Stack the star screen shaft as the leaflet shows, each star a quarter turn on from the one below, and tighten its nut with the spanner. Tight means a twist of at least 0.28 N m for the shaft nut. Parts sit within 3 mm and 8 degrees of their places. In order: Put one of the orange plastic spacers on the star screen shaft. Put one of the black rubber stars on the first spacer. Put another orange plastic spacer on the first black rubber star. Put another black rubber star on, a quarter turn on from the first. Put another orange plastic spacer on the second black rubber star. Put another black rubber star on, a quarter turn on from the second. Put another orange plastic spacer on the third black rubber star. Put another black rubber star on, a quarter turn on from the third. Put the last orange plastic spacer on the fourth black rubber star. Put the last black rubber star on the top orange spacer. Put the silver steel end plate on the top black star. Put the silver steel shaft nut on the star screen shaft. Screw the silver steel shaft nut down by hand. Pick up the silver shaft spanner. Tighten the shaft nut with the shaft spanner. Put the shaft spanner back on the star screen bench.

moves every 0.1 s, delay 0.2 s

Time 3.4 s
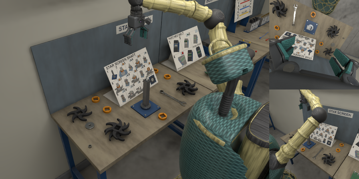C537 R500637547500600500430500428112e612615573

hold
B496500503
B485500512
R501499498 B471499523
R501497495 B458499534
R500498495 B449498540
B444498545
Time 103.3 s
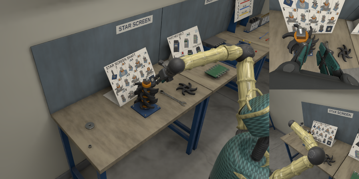C537 R540700545473578556591501542028e665664560

R539525526488507495500
R537526529488507495500
R537527531488507495500
R536528532488507495500
R533530531488507496500
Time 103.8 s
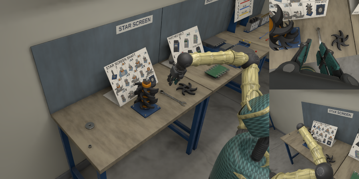C537 R562712558486591539595501532028e683683569

R530532531488508496500
R527534531488508497500
R525535529489507497500
R524535529490507498500
R522533529491506498500
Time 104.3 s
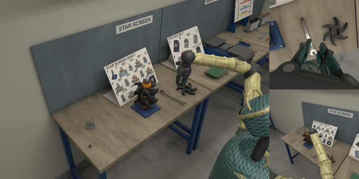C537 R580729576496598518598501519028e697706574

R518529526492505498500
R513525519494504499500
R507519510497503499500
R503514503499502499500
hold
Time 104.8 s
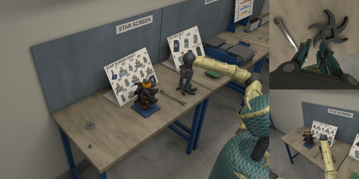C537 R590746590499600501600500509028e704724575

R499501498
hold
hold
R500502495
R500506490
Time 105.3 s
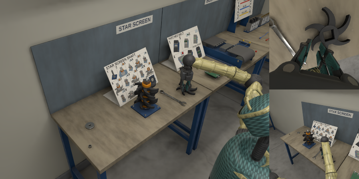C537 R591750591500600500600500507028e705726575

R499515490500501500500e502512501
R498522492
R498524495
R498517498
R499506499
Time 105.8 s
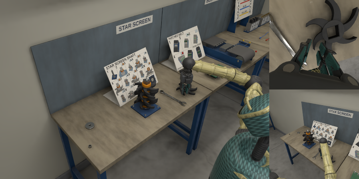C537 R591756587501600500600499506028e706730575

R499501498
hold
R500499499500500500472
hold
hold
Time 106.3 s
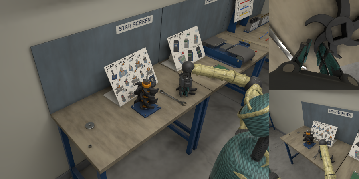C537 R590761587500600500600500506028e706731575

hold
hold
hold
hold
hold
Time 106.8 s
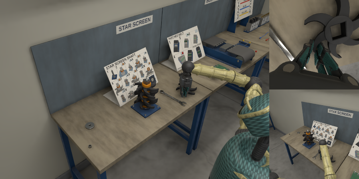C537 R590761587500600500600500506014e706731575

R499498499
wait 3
R500488498
R498476495501500500500
R487467487502500500500
R476463480
